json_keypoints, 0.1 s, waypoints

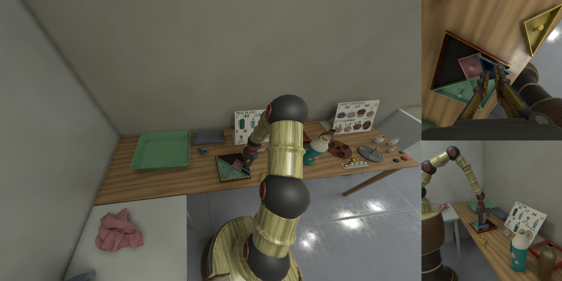R 522 -209 882, 0 0 -100, -90 -43 0, 13. Base. Camera 54 171 1779, 64 -15 -75, -23 -97 0
{"arm": {"points": [521.4, -209.1, 1002.3, 536.6, -202.2, 882.3, 506.6, -216.6, 882.3]}, "base": [0.0, 0.0, 0.000]}

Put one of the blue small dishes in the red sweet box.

{"arm": {"points": [521.6, -210.2, 996.3, 530.9, -205.8, 876.4, 512.9, -214.5, 876.3]}}
